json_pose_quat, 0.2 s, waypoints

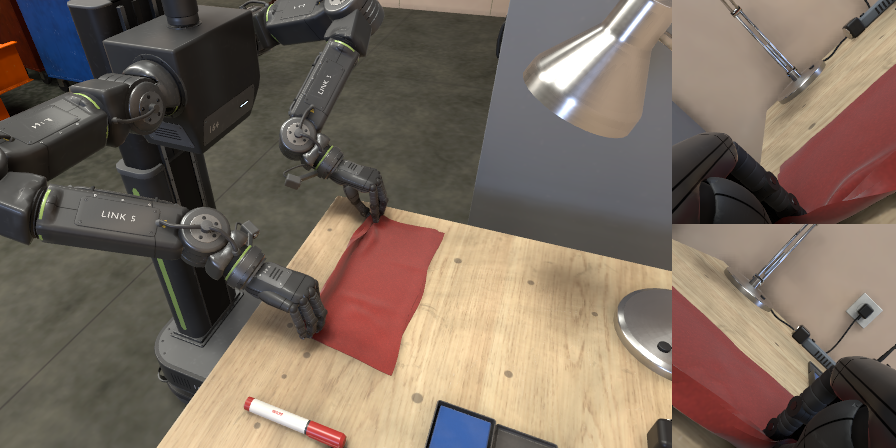R 501 -383 20, 37 1 -93, 93 3 37, 0, tips 12 33 106, 21 41 105, 4 42 106, -10 38 102, -23 40 92. L 497 -113 19, 37 0 -93, -93 -3 -37, 0, tips 13 -32 105, 18 -43 106, 4 -41 105, -11 -38 103, -23 -40 92. Camera 721 -781 569, -32 71 -63, 92 39 -3
{"right": {"position": [0.501, -0.383, 0.020], "rotation": [0.132, 0.683, 0.705, 0.137], "gripper": 0.000, "thumb": [0.012, 0.033, 0.106], "index": [0.021, 0.041, 0.105], "middle": [0.004, 0.042, 0.106], "ring": [-0.010, 0.038, 0.102], "little": [-0.023, 0.040, 0.092]}, "left": {"position": [0.497, -0.113, 0.019], "rotation": [0.134, -0.704, 0.685, -0.135], "gripper": 0.000, "thumb": [0.013, -0.032, 0.105], "index": [0.018, -0.043, 0.106], "middle": [0.004, -0.041, 0.105], "ring": [-0.011, -0.038, 0.103], "little": [-0.023, -0.040, 0.092]}}

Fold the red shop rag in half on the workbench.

{"right": {"position": [0.501, -0.384, 0.021], "rotation": [0.115, 0.690, 0.704, 0.120], "gripper": 0.034, "thumb": [0.012, 0.012, 0.104], "index": [0.019, 0.065, 0.106], "middle": [0.004, 0.063, 0.106], "ring": [-0.011, 0.066, 0.103], "little": [-0.024, 0.065, 0.092]}, "left": {"position": [0.497, -0.113, 0.020], "rotation": [0.121, -0.706, 0.688, -0.114], "gripper": 0.036, "thumb": [0.013, -0.012, 0.104], "index": [0.018, -0.067, 0.106], "middle": [0.004, -0.065, 0.106], "ring": [-0.012, -0.068, 0.104], "little": [-0.024, -0.067, 0.092]}}
